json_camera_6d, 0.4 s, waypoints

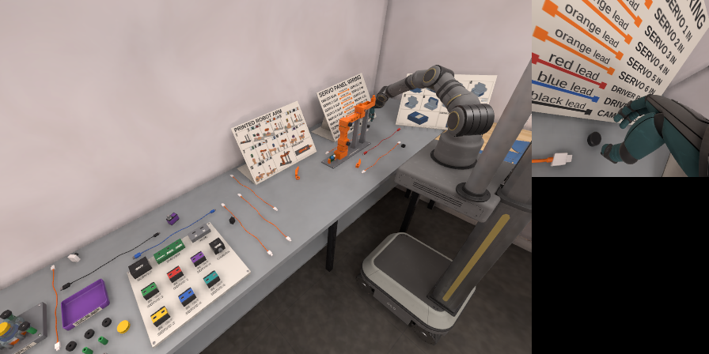R 644 -364 1503, 11 77 62, -1 -62 78, 36, tips 13 15 104, 20 64 105, 5 64 105. Base. Camera 785, -11 -78 -62
{"arm": {"position": [0.644, -0.364, 1.503], "rotation": [-0.993, 0.095, 0.064, -0.010, -0.625, 0.781], "gripper": 0.036, "thumb": [0.013, 0.015, 0.104], "index": [0.020, 0.064, 0.105], "middle": [0.005, 0.064, 0.105]}, "base": [0.000, 0.000, 0.000]}

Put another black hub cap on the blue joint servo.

{"arm": {"position": [0.647, -0.326, 1.534], "rotation": [-0.993, 0.095, 0.065, -0.009, -0.625, 0.781], "gripper": 0.037, "thumb": [0.013, 0.015, 0.104], "index": [0.020, 0.064, 0.105], "middle": [0.005, 0.063, 0.105]}, "base": [0.000, 0.000, 0.000]}
